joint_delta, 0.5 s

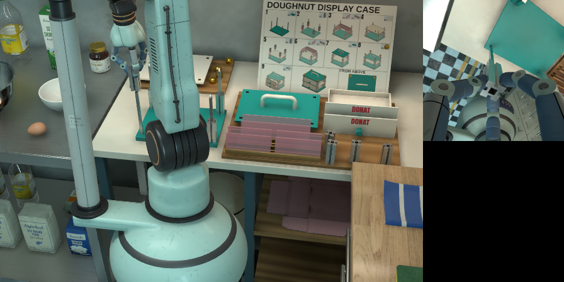R joints -35 0 114 -7 61 129, 312 200 240, 1 -4 -100, -2 -100 4, 19, tips 0 -15 145, 16 9 145, -17 9 145. Torso joints 280. Base. Camera -1046 -285 1088, 77 16 -61, 17 -98 -3

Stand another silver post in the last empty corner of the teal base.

R502506508499485500485t499503499i474497486m528495484 B500500500
